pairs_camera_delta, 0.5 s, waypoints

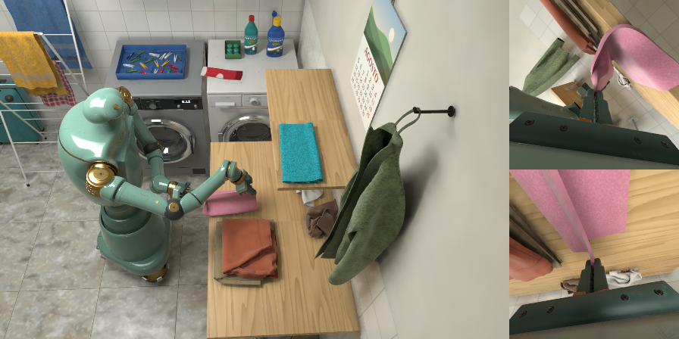R -10 104 1810, 49 50 71, -9 -79 61, 3. L -248 118 1789, 97 22 -10, 17 -33 93, 4. Base. Camera 2450, 3 -60 -80

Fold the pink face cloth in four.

R: position x=-3 y=-10 z=+28 rotation rx=-1.0 ry=-3.0 rz=-0.1 grip=-3 | L: position x=-5 y=-7 z=+28 rotation rx=-17.2 ry=-6.7 rz=-1.8 grip=-4 | base forward=+0 left=+0 turn_left=+0.0
